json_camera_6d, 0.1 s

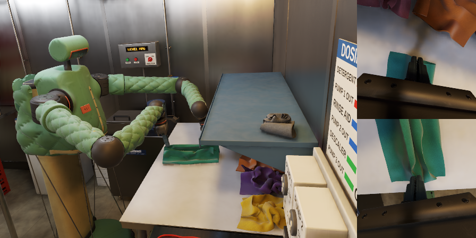R -60 135 1574, 26 91 31, -7 34 -94, 2. L 207 124 1549, 48 83 27, -7 35 -94, 3. Base. Camera 1646, -8 -94 -34
{"right": {"position": [-0.060, 0.135, 1.574], "rotation": [0.963, -0.221, -0.154, -0.071, 0.342, -0.937], "gripper": 0.002}, "left": {"position": [0.207, 0.124, 1.549], "rotation": [0.875, -0.427, -0.226, -0.072, 0.347, -0.935], "gripper": 0.003}, "base": [0.000, 0.000, 0.000]}

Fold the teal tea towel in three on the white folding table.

{"right": {"position": [-0.068, 0.109, 1.573], "rotation": [0.961, -0.218, -0.171, -0.089, 0.341, -0.936], "gripper": 0.000}, "left": {"position": [0.197, 0.098, 1.545], "rotation": [0.856, -0.452, -0.250, -0.089, 0.349, -0.933], "gripper": 0.006}, "base": [0.000, 0.000, 0.000]}
